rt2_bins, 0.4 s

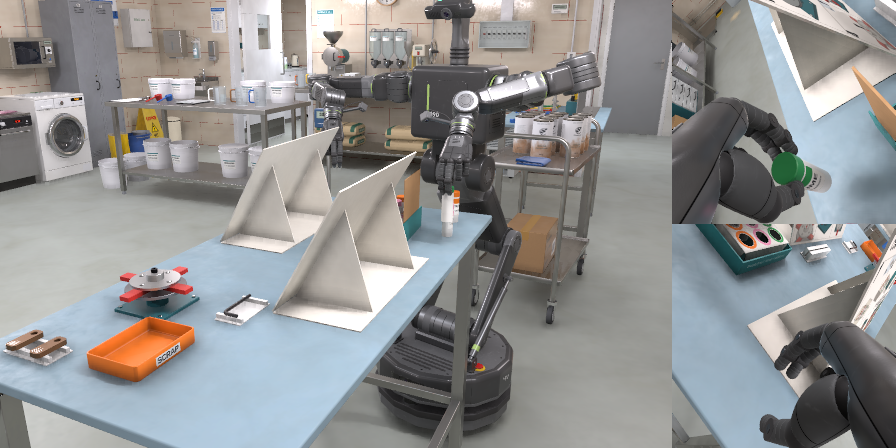R 359 -233 992, 0 0 -100, 78 63 0, 45, tips 15 17 124, 24 78 125, 6 77 125, -10 40 66, -22 39 60. L 520 279 1011, 0 0 -100, -95 -32 0, 23, tips 15 -27 124, 24 -65 125, 6 -65 125, -10 -40 59, -21 -40 53. Base. Camera 1825 1023 1380, -72 -62 -30, -65 76 -1

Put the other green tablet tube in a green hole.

0 128 128 128 128 128 128 134 128 128 128 128 128 128 128 128 128 128 128 128 128 128 128 130 124 185 128 128 128 233 127 131 130 128 127 129 128 127 129 128 127 127 128 128 127 128 128 128
